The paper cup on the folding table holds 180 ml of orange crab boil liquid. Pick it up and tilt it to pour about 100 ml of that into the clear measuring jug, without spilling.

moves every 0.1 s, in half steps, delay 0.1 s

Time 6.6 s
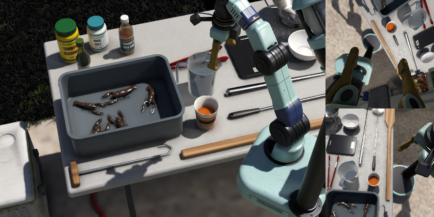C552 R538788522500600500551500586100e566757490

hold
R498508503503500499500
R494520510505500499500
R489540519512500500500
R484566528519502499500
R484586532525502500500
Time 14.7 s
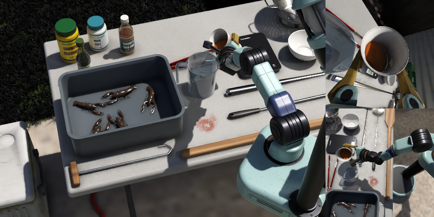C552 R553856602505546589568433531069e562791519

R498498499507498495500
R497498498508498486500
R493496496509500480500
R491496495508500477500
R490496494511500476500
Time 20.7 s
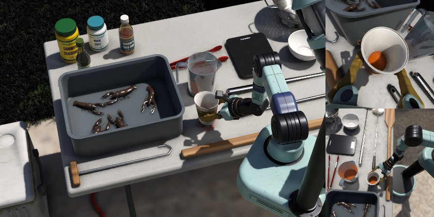C552 R532888549430560540549499587069e573802524

R499522495
hold
hold
hold
R497502501500498500531
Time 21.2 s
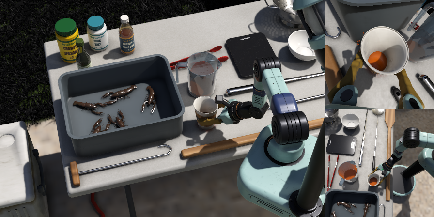C552 R532891549429560538547500588068e574805524

hold
R500502500
hold
hold
hold
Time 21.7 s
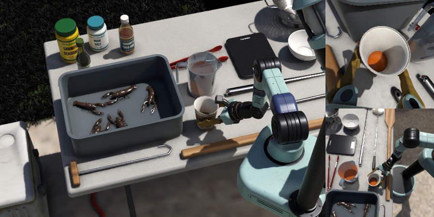C552 R531891549429560537546500589099e574805524

R500498500
R506492497498500496500
R513482494497500494500
R526466487494500490500
R536452481492500486500
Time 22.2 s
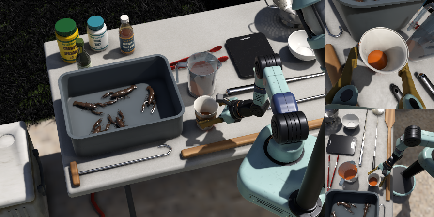C552 R535886546433565535547500588100e575799524

R543442476490500481500
R546438476489500480500
R544440475490500481500
R541446477491500483500
R529462485494500487500
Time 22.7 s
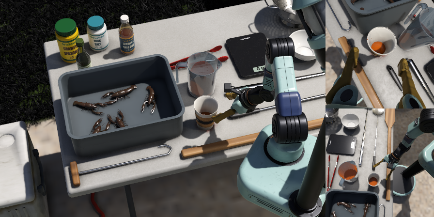C552 R546872541444577530547500588100e580776516

R518476492495500493500
R509490496
R503498499498498499500
hold
hold
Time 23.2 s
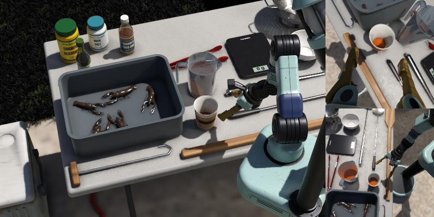C552 R549869540447580528547500589100e581771513

hold
hold
hold
hold
hold
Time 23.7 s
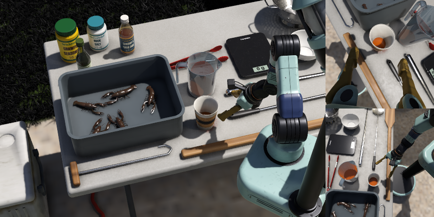C552 R549869540447580528547500589100e581771513

hold
hold
hold
hold
hold
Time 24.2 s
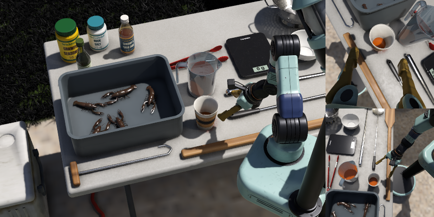C552 R549869540447580528547500589100e581771513

hold
hold
hold
hold
hold
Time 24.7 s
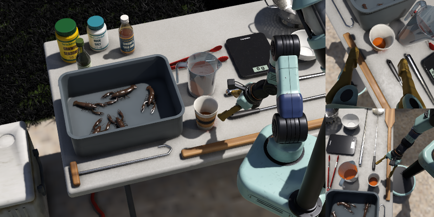C552 R549869540447580528547500589100e581771513

done
